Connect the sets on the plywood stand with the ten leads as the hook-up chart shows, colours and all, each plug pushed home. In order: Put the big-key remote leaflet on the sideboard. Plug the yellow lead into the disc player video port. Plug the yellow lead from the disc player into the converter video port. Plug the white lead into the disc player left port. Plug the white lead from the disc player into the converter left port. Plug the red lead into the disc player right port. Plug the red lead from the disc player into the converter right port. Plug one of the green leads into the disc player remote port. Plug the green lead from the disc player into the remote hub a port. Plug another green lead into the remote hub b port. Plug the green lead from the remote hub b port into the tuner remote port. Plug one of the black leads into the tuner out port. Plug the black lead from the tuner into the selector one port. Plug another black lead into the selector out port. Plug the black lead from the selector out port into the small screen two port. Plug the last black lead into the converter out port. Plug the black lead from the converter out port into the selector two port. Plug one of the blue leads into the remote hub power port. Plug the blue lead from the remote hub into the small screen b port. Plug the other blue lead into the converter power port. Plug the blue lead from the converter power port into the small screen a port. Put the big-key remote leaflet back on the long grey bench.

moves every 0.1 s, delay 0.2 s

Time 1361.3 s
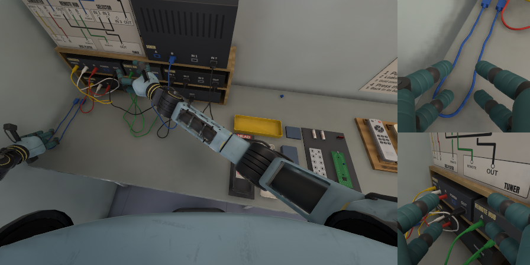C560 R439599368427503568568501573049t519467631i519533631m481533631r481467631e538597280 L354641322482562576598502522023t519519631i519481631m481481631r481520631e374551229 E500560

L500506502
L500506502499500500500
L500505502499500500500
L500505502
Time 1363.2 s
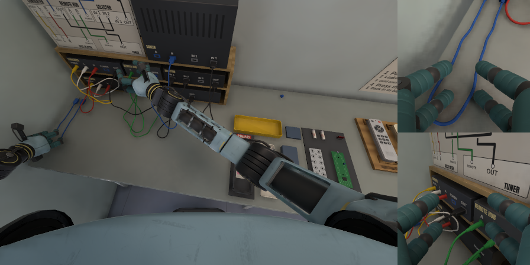C560 R439599368427503568568501573049t519467631i519533631m481533631r481467631e538597279 L353646324482564575598502521023t519519631i519481631m481481631r481520631e373552234 E500560

L505497498
L507498497
L510498495
L514499493
L518499491
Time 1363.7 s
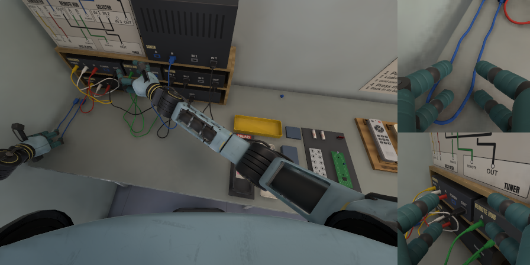C560 R439599368427503568568501573049t519467631i519533631m481533631r481467631e538597279 L354646324482564575598502522023t519519631i519481631m481481631r481520631e373552234 E500560

L521500489
L524500487
L524500486
L524500485
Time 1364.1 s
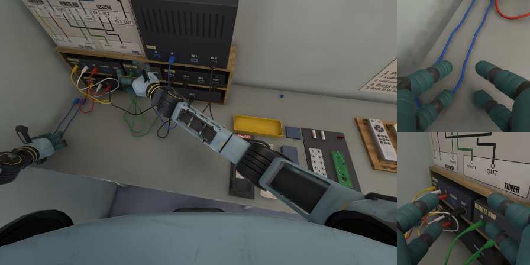C560 R439599368427503568568501573049t519467631i519533631m481533631r481467631e538597279 L360646321482564575598502522023t519519631i519481631m481481631r481520631e373551231 E500560

L524500485
L524500486
L524499487
L523499487
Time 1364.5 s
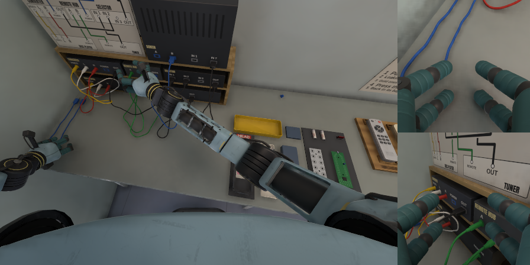C560 R439599368427503568568501574049t519467631i519533631m481533631r481467631e538597280 L366646317482564575598502522023t519519631i519481631m481481631r481520631e374550229 E500560

L523498487
L524498488500499500500
L524498488
L525498488
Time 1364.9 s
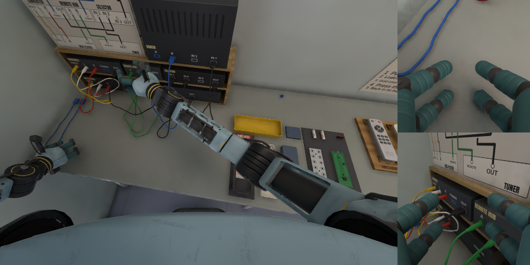C560 R439599368427503568568501573049t519467631i519533631m481533631r481467631e538597280 L374646313482564575598502522023t519519631i519481631m481481631r481520631e374549227 E500560

L524499488
L524499488
L525499488500499500500
L525499489
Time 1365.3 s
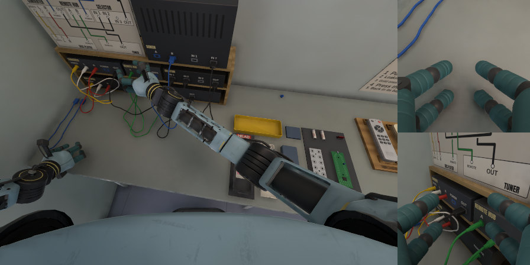C560 R439599368427503568568501573049t519467631i519533631m481533631r481467631e538597280 L381646310481564574597502523023t519519631i519481631m481481631r481520631e374548227 E500560

L525500488500498499500
L525499488
L524499489500498500500
L523499491
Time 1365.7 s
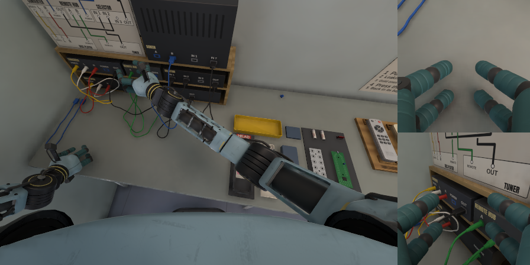C560 R439599368427503568568501573049t519467631i519533631m481533631r481467631e538597280 L389646306480564574597502524023t519519631i519481631m481481631r481520631e374548227 E500560

L519500493
L516500494500499500500
L511499496
L508499496
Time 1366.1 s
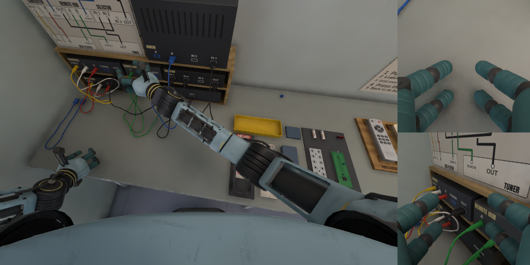C560 R439599368427503568568501573049t519467631i519533631m481533631r481467631e538597280 L396646304479564574597502525023t519519631i519481631m481481631r481520631e373549229 E500560

hold
hold
hold
hold
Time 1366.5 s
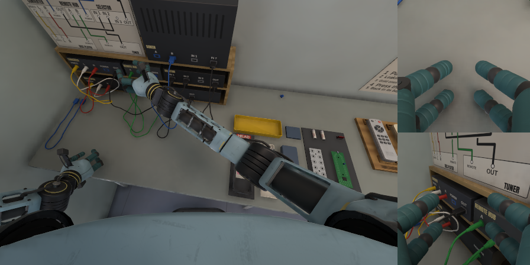C560 R439599368427503568568501573049t519467631i519533631m481533631r481467631e538597280 L399646303479564573597502526023t519519631i519481631m481481631r481520631e373550230 E500560

hold
hold
hold
L500500500
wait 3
L494497502
L486495505501500500500
L474493510502500501500
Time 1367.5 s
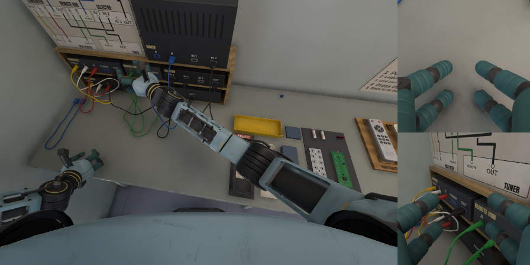C560 R439599368427503568568501573049t519467631i519533631m481533631r481467631e538597280 L399646303479564573597502526023t519519631i519481631m481481631r481520631e373550231 E500560

L464492514
L458492518502501501500
L454493520503501501500
L452495522
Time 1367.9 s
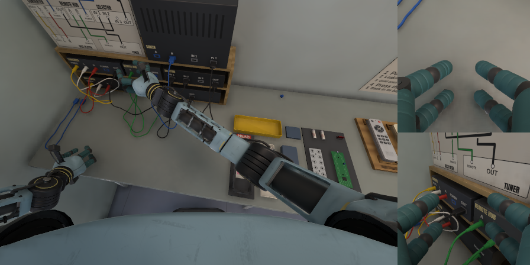C560 R439599368427503568568501574049t519467631i519533631m481533631r481467631e538597280 L390645306479563574597502526023t519519631i519481631m481481631r481520631e374549228 E500560

L451496523503502501500
L450497523
L451497523502502501500
L454497522502502501500
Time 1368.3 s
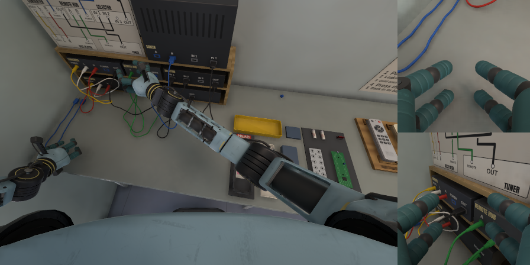C560 R439599368427503568568501573049t519467631i519533631m481533631r481467631e538597280 L375644314480561577597502524023t519519631i519481631m481481631r481520631e374548227 E500560

L458499521
L465504517
L473509513
L483508508
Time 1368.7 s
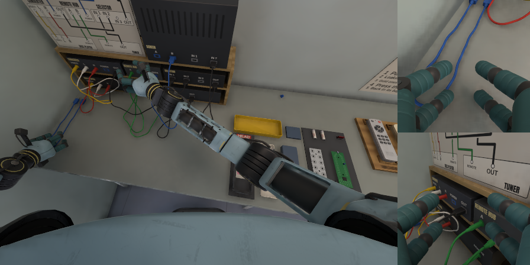C560 R439599368427503568568501573049t519467631i519533631m481533631r481467631e538597280 L358644322481559578598502522023t519519631i519481631m481481631r481520631e373550231 E500560

hold
hold
hold
hold
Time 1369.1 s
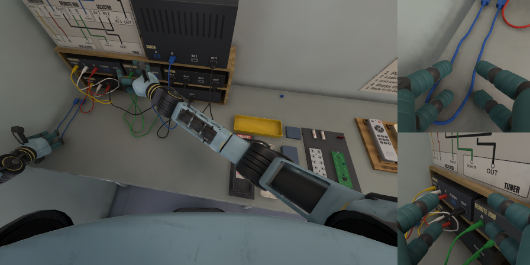C560 R439599368427503568568501573049t519467631i519533631m481533631r481467631e538597279 L354646324481559578598502522023t519519631i519481631m481481631r481520631e373552235 E500560

hold
L501500499
hold
L501501499501500500500
L501501499
L501502500
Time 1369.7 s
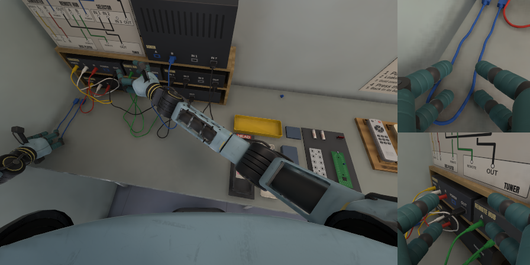C560 R439599368427503568568501573049t519467631i519533631m481533631r481467631e538597279 L354646324481559578598502522023t519519631i519481631m481481631r481520631e373552235 E500560

hold
L500501500
L500501499
L500502499
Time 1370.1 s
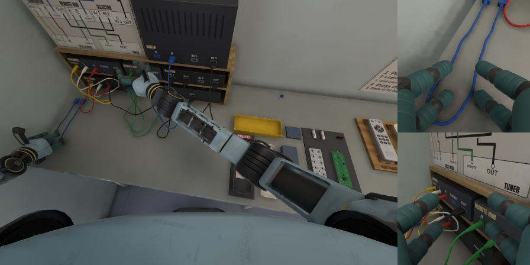C560 R439599368427503568568501573049t519467631i519533631m481533631r481467631e538597279 L354647324481559579598502522023t519519631i519481631m481481631r481520631e373553236 E500560

hold
L501499499
Lm500499500
hold
